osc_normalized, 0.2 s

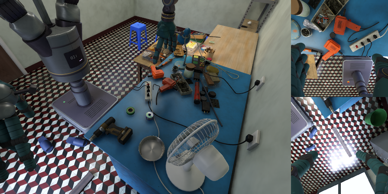R 668 -561 345, 0 0 -100, 84 -55 0, 122, tips 0 -84 232, 37 164 207, 0 66 235, -37 164 207. L 794 331 280, 0 0 -100, 0 -100 0, 202, tips 0 120 232, 37 -117 234, 0 -117 234, -37 -117 234. Camera 1186 -545 829, -35 57 -74, 84 54 2

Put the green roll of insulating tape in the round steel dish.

[0.002, 0.000, 0.000, -0.001, 0.002, -0.570, 0.00, 0.000, 0.042, 0.001, 0.000, 0.000, 0.000, 0.000, -0.047, 0.000, 0.000, 0.000, 0.000, 0.001, -0.003, 0.000, 0.000, 0.000, 0.000, -1.00, 0.000, 0.000, 0.000, 0.000, 0.000, 0.000, 0.000, 0.000, 0.000, 0.000, 0.000, 0.000]
